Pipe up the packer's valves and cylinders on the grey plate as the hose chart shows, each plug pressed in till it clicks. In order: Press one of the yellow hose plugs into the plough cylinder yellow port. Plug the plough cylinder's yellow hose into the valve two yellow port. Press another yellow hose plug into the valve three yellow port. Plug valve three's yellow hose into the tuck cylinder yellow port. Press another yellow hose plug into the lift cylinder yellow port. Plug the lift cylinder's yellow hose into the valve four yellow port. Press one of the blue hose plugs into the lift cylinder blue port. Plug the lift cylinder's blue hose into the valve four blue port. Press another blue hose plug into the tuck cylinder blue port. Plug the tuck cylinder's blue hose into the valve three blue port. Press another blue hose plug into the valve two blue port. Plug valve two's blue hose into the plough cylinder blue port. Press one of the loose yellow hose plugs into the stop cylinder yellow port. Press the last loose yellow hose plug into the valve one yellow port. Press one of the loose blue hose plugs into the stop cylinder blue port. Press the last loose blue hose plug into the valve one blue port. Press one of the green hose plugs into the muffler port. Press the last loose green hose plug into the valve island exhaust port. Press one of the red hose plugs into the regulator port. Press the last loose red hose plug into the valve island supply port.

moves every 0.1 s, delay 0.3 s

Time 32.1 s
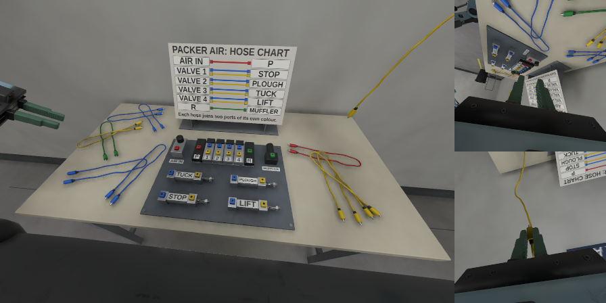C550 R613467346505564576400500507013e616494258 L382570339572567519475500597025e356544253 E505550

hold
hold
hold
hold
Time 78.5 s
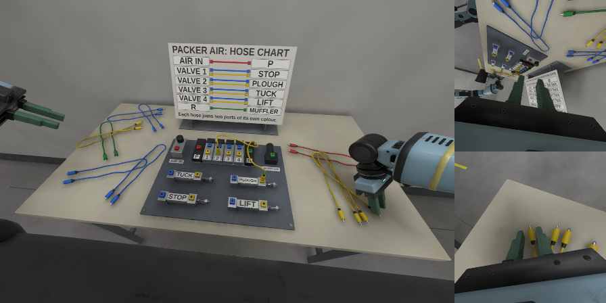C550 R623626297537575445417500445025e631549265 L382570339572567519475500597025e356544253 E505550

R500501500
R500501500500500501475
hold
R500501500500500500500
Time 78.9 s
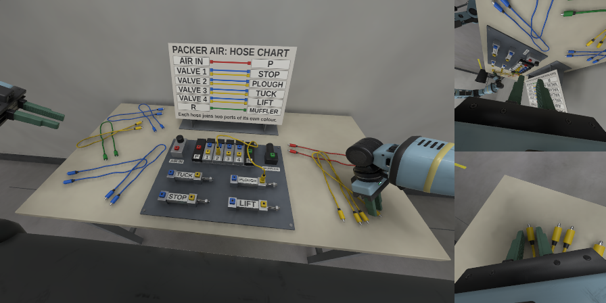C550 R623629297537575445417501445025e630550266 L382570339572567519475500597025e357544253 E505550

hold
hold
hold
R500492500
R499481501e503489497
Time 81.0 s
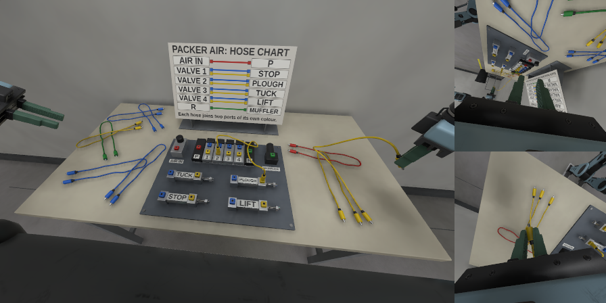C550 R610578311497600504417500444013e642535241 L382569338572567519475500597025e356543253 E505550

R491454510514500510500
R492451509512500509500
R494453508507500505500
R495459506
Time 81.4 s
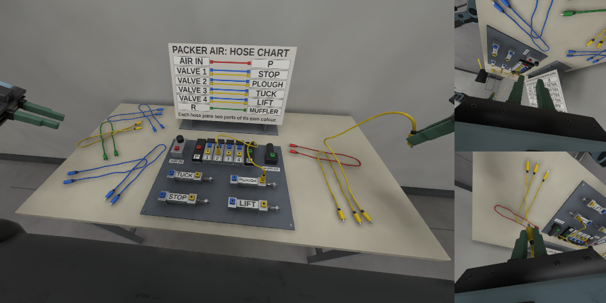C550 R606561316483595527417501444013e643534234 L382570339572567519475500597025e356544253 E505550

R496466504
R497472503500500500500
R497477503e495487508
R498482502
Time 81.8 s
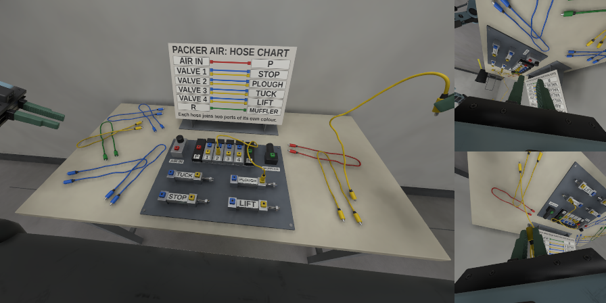C550 R603541319477591535417500444013e642529237 L382570339572567519475500597025e356544253 E505550

R499485502
R498487502
R499489501
R499490501
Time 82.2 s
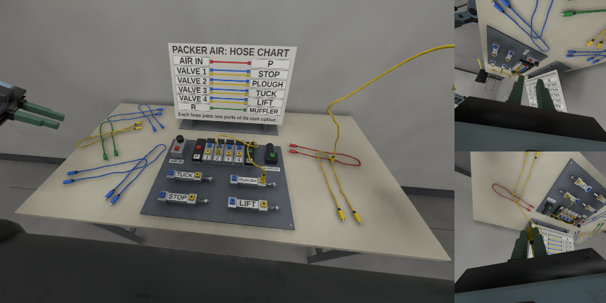C550 R602531320477591535417500444013e640524241 L382570339572567519475500597025e356544253 E505550

hold
hold
hold
hold
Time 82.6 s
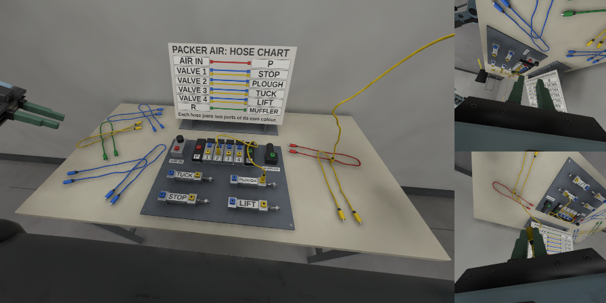C550 R601527321477591535417500444013e639522243 L382570339572567519475500597025e356544253 E505550

hold
hold
hold
hold
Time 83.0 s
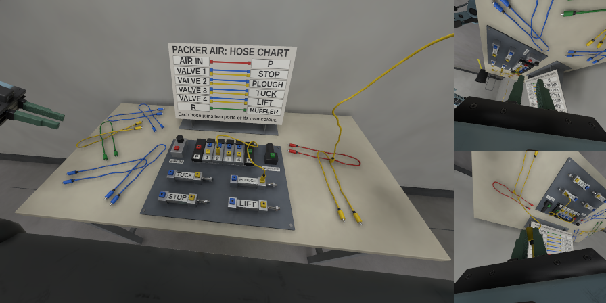C550 R601527321477591535417500444013e638521243 L382570339572567519475500597025e356544253 E505550

hold
hold
hold
R492504503501501500500
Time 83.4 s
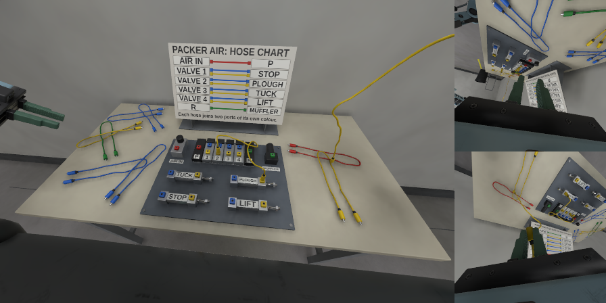C550 R601527321477591535417500444013e638521243 L382570339572567519475500597025e356544253 E505550

R483509506
R473515509502501501500
R465519512503503502500
R459522514504504502500e496499510
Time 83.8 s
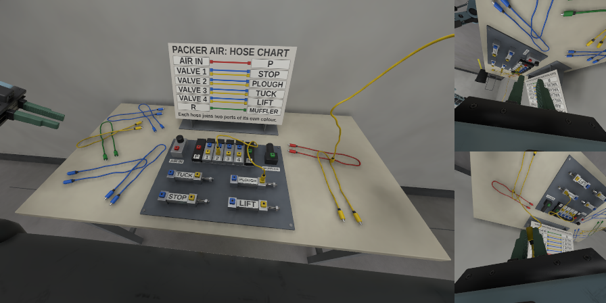C550 R599528322477591536416500445013e638522244 L382569339572567519475500597025e356544253 E505550

R455525515505504502500e494497513
R454526516505505503500
R454527517505505503500
R454527517506506503500
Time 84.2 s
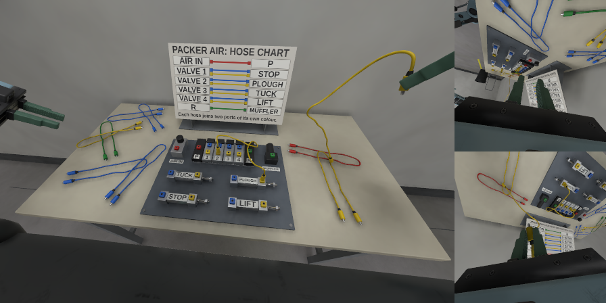C550 R583537327477588541414501449013e637522248 L382570339572567519475500597025e356544253 E505550

R454527517507506503500
R455529516507506503500e484499526
R456531515507506503500
R458533515507507504500
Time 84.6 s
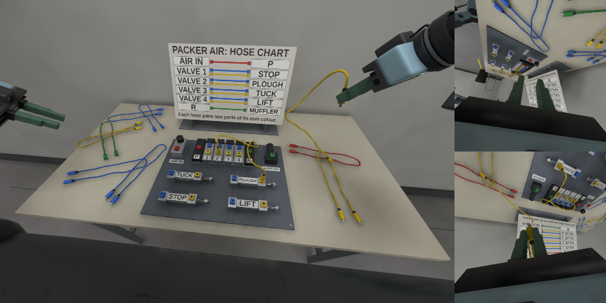C550 R560551335478583551409502458012e631523260 L382570339572567519475500597025e356544253 E505550

R460535515507507504500
R460536513507506503500
R460536510506506502500e470514533
R460535503506506503500e467515531
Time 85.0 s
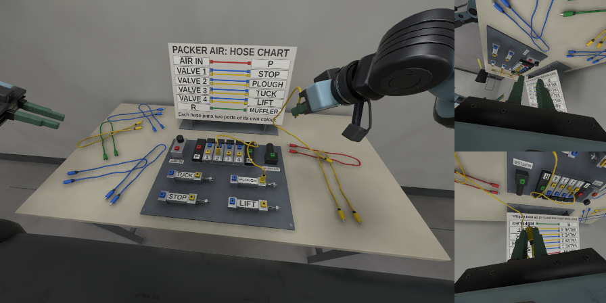C550 R544563341479577560406501466012e625523269 L382570339572567519475500597025e357544253 E505550

R460533495506506503500
R460531486506505502500
R461530482505505502500
R462533487504504502500e459524522
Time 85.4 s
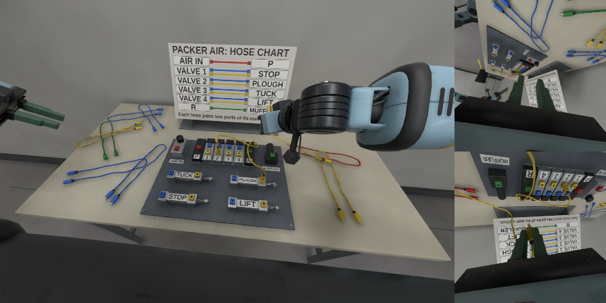C550 R526579343482571568403499475012e612530283 L382570339572567519475500597025e357544253 E505550

R465536495504504502500e460525519
R474535508e469525512
R483532519e480522506
R491525523e487515503
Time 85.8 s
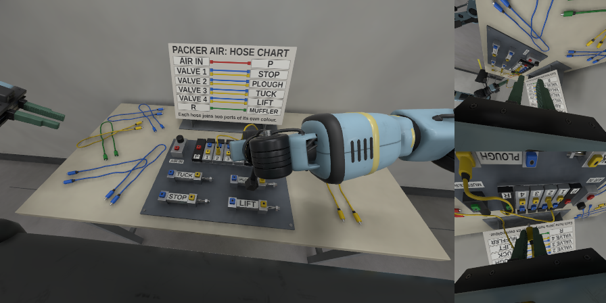C550 R509593338485565574402498482012e595540294 L382570339572567519475500597025e356544253 E505550

R496521521e492512502
R497514518
R498510513
R499507509
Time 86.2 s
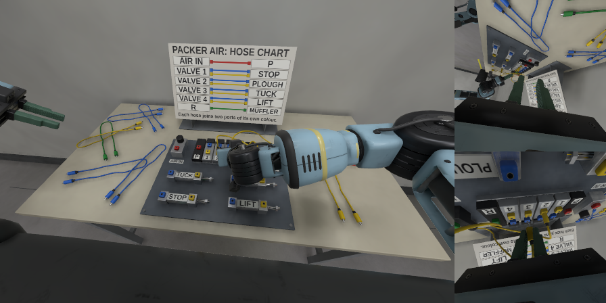C550 R502606345485564575401497483012e585549298 L382570339572567519475500597025e356543253 E505550

R499505506
hold
hold
hold
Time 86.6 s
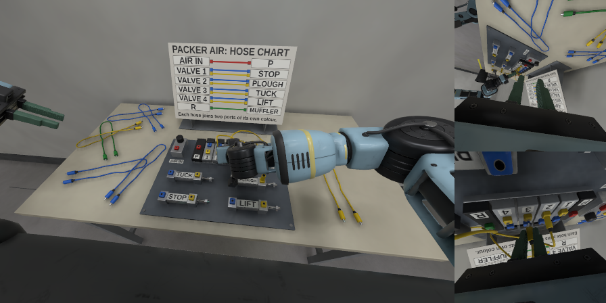C550 R501610350485564575401497483012e583552298 L382569338572567519475500597025e356544253 E505550

R499500500500500498500
R499501500500500496500
hold
R500502500
R500504500
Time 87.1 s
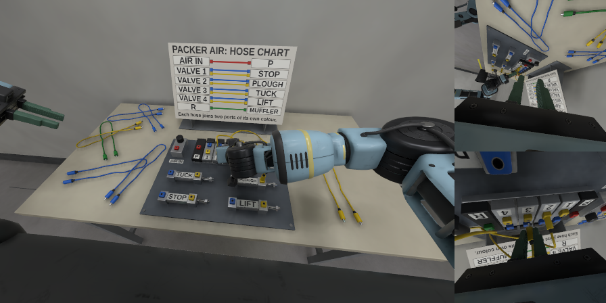C550 R501611351486564575402498483012e582552298 L382569338572567519475500597025e356544253 E505550

R500506500
R500507500
R500510500500500499500
R500512500e496504500
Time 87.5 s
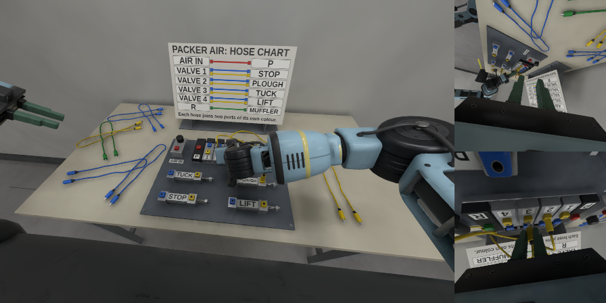C550 R501612351487565575401501483012e581553299 L382569338572567519475500597025e356544253 E505550

R500514500e497504500
R500512500
R500509499
R500506500
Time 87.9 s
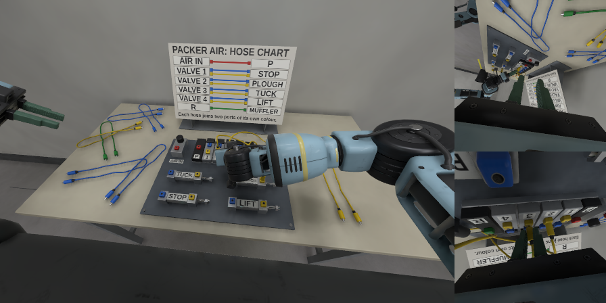C550 R501614351488564576401501483012e580554299 L382569339572567519475500597025e356544253 E505550

R500502500
R499500500
R499498500
hold
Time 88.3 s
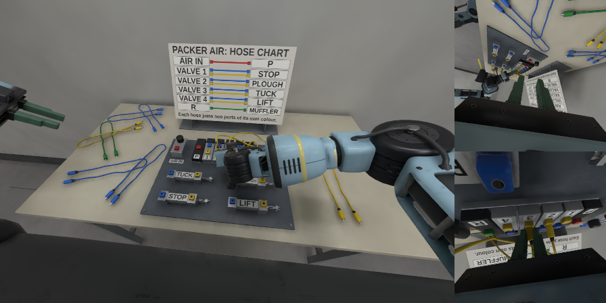C550 R501615351488564576401501483012e580555299 L382570339572567519475500597025e356544253 E505550

hold
R500499500
R500500500500500501516
hold
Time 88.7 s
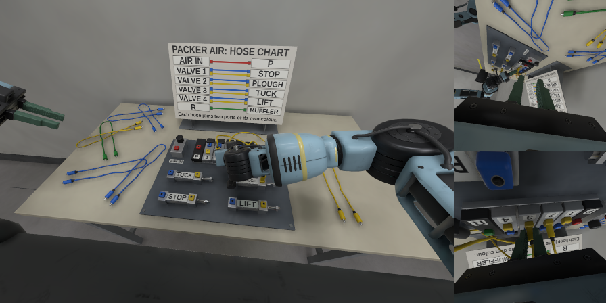C550 R501614351488565575401502483012e580554299 L382569338572567519475500597025e356544253 E505550

hold
hold
R501500498
R502495492
R502488486
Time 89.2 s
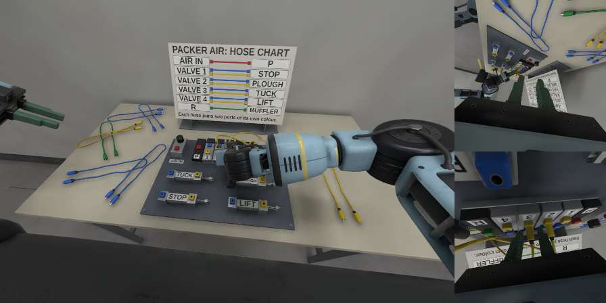C550 R501614351488565575401501483028e580554299 L382569339572567519475500597025e356544253 E505550

R503480477e506485500
R506474470500500499500
R514470466498499497500
R522472467495497495500
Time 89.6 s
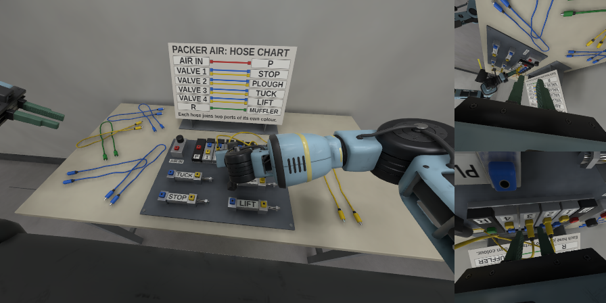C550 R501612347488565575401501483028e582553298 L382569338572567519475500597025e356544253 E505550

R532484479491494492500e530475489
R539497494488493489497e533477486
R539504503487492488507e529481486
R536506505487492488500e524485487
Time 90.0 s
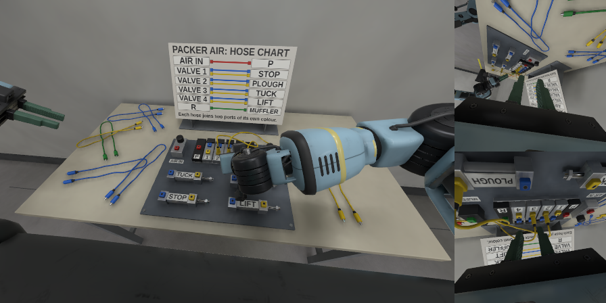C550 R507600333488568573402504481028e589544297 L382570339572567519475500597025e357544253 E505550

R533506505487492488500e518486489
R531506505487492488500
R530507505486492488500
R529506506487492488500
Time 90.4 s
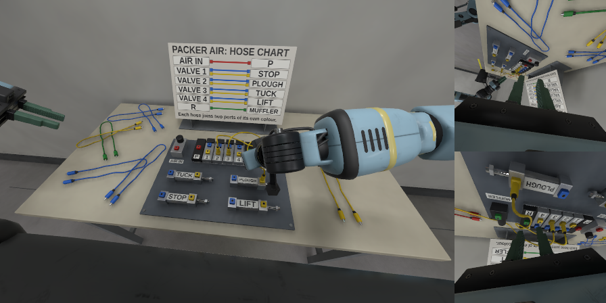C550 R524600333494581558407516467025e601536291 L382570339572567519475500597025e356544253 E505550

R529505505487492488500
R529505505487492488500
R528505504488492489500
R528505504487491488500e497495501
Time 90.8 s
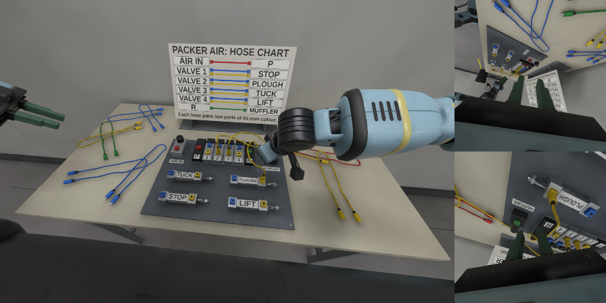C550 R537603335503591540416524452025e605532288 L382570339572567519475500597025e356544253 E505550

R528505504487491488500e492495504
R527504505488492488500
R528504505488492488500
R528503505487492488500
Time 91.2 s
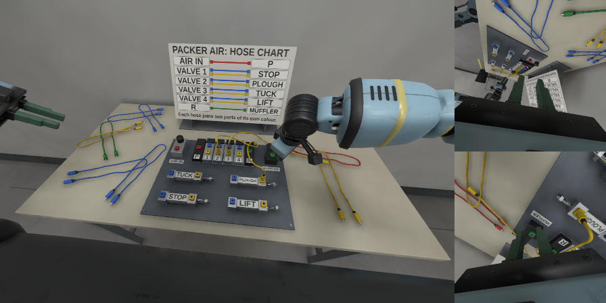C550 R550605337516596523428527437025e605530288 L382570339572567519475500597025e356544253 E505550

R529504504487492488500
R529503504487492488500
R530503505488491487500
R531502506488491488500
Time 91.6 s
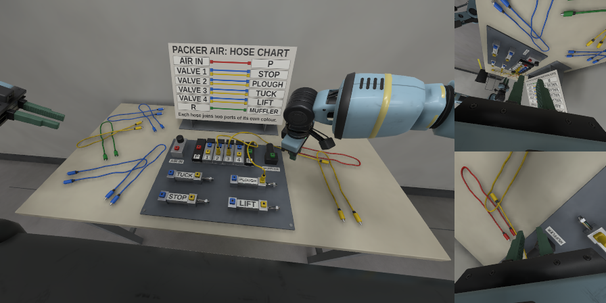C550 R562607339531595507441525423025e602530290 L382570339572567519475500597025e356544253 E505550

R532503507487492488500e488502506
R534503508487492488500
R535502508488492488500
R537503508488492488500
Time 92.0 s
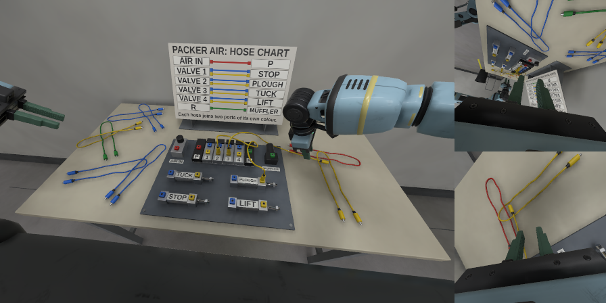C550 R575608342548588495456519412025e599532292 L382570339572567519475500597025e357544253 E505550

R537505508489492489500
R534507508491493491500
R523513506494495493500
R511517503497497496500
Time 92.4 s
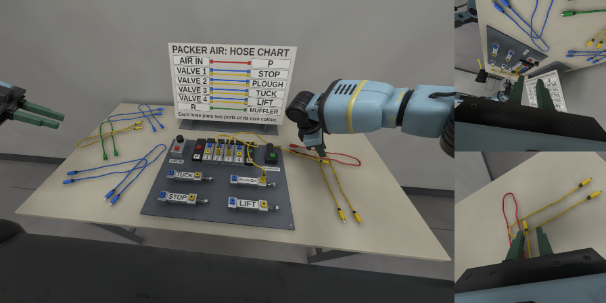C550 R591609345564576485470507405025e594535294 L382569338572567519475500597025e356544253 E505550

R504516501
R501512500
R500507500500500500500
hold
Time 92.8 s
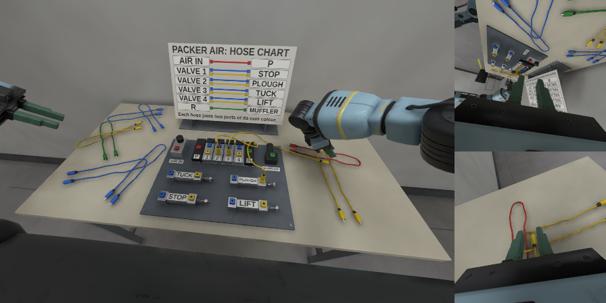C550 R602615348572567483477500403025e592542296 L382569338572567519475500597025e356544253 E505550

hold
hold
R500505500
R500511499
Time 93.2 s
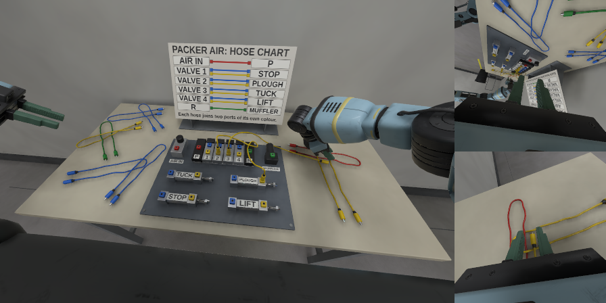C550 R602618348572567483478500403025e591543296 L382569338572567519475500597025e356544253 E505550

R499518499500501500500
R499522499
R499520499e496519500
R500512500e499515499
R501507500
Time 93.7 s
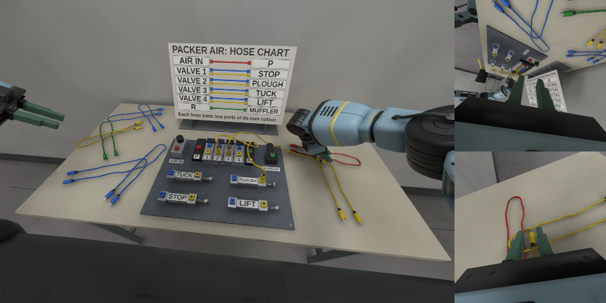C550 R602624347572567483477500403025e589549297 L382569338572567519475500597025e356544253 E505550

R500505500
R500504499
hold
R500504499499500501474
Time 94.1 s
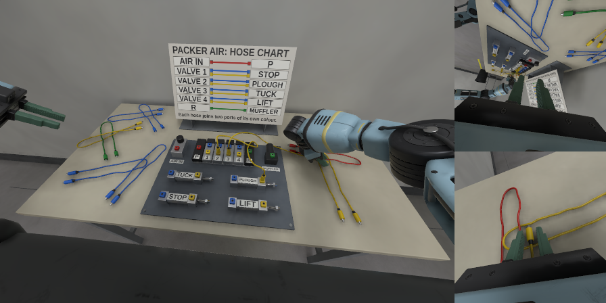C550 R602628348572567483476500403025e589553297 L382570339572567519475500597025e357544253 E505550

hold
R500504499
hold
hold
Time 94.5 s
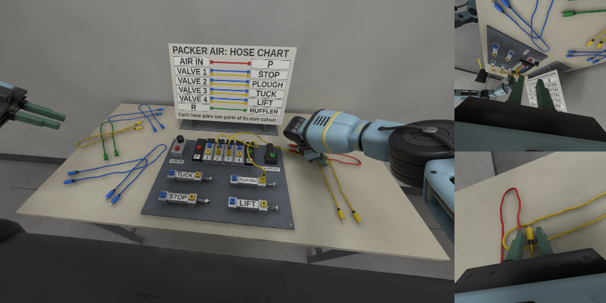C550 R602629348573566483476501403020e589553297 L382570339572567519475500597025e357544253 E505550

hold
R500495498
R499485498
R498470499500501502500
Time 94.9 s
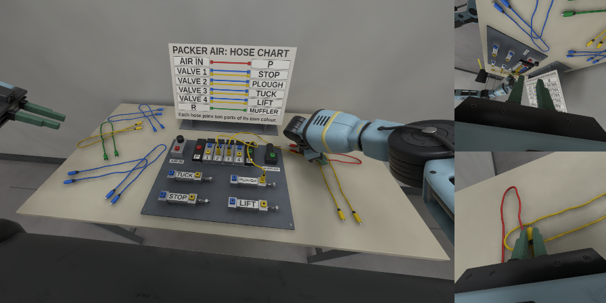C550 R602629348573566483477501403012e589553297 L382570339572567519475500597025e357544253 E505550

R495460498502501503500
R491454498503502506500
R489452497504503509500e517464491
R486451496505503511500
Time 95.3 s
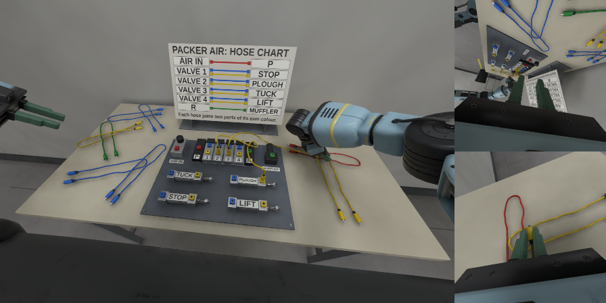C550 R601619347571568483476500403012e592548296 L382570339572567519475500597025e356544253 E505550

R482452495505503513500
R472459493505504514500
R461470490506504515500
R452484488507504516500e506489494
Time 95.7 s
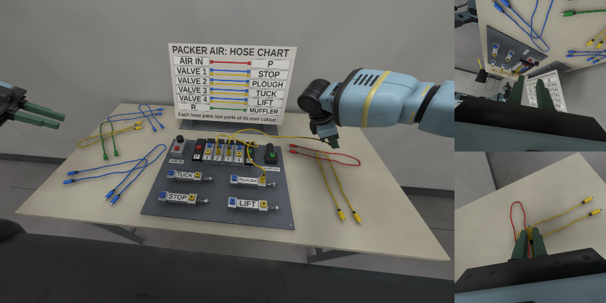C550 R595598346560579486473503404012e600533292 L382570339572567519475500597025e356544253 E505550

R448494487507504516500e505494495
R446500486507504516500e503500498
R447501486507504517500e505502497
R449502486507504518500e505505498
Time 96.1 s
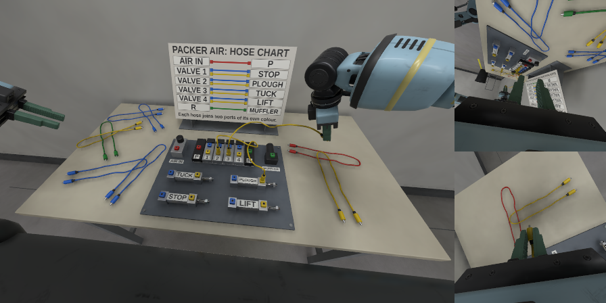C550 R577587341539591492466506406012e605526287 L382570339572567519475500597025e356543253 E505550

R449502487507504518500e504506499
R449502487507504517500e502505500
R448501487507504517500e500504501
R447501487507504517500
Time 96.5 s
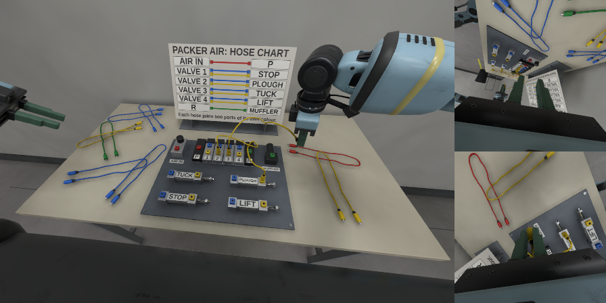C550 R554587335515599501459507409012e606526287 L382570339572567519475500597025e356544253 E505550

R446501487507504517500
R445502487508504517500
R445501486508503517500e491508507
R444501485507503516500e487506509
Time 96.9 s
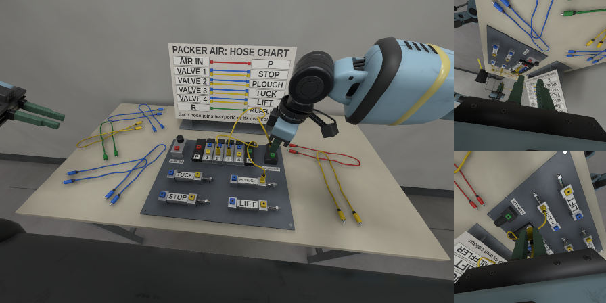C550 R532587329491599511452505412012e606528287 L382570339572567519475500597025e356544253 E505550

R444500486506503515500e482506511
R445500485506503514500
R447503486506503513500
R454517493505502512500
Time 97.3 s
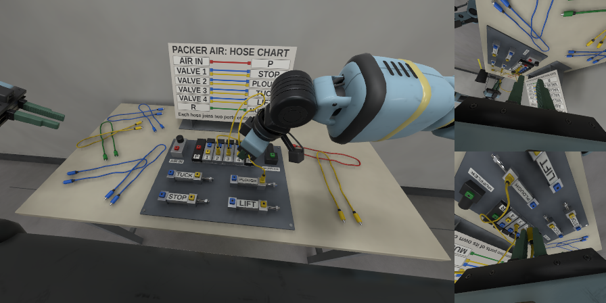C550 R505587322466591524446502416012e598532292 L382570339572567519475500597025e356544253 E505550

R463529502504502510500
R472534509503501506500
R479533512e480522506
R484530512e483517504
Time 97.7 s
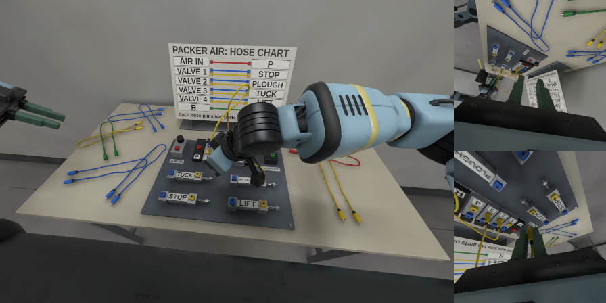C550 R485594319452582532443498418012e588541297 L382570339572567519475500597025e357544253 E505550

R487525510e485515503
R490518508e489512502
R493514506e492509501
R495509504e493505501
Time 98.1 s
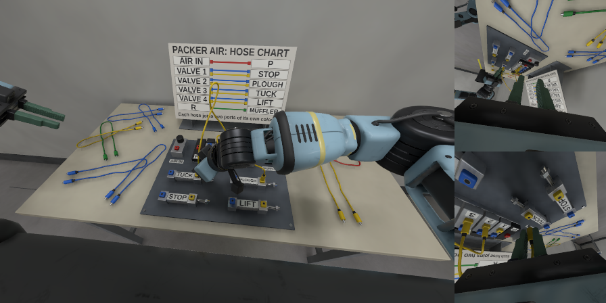C550 R477605323451581533443498418012e581548299 L382570339572567519475500597025e357544253 E505550

R496506502
hold
R500501501
hold
